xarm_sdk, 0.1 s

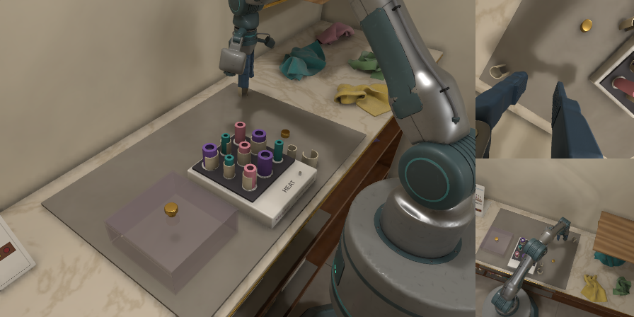R 536 -394 150, 0 1 -100, -6 100 1, 48. Camera 239 601 727, 23 -73 -65, -95 -31 1
arm.set_servo_cartesian([536.2, -393.7, 149.5, 179.5, 0.1, -176.6])
arm.set_gripper_position(450)

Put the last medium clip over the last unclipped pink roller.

arm.set_servo_cartesian([557.3, -446.1, 136.8, 179.9, 0.2, -180.1])
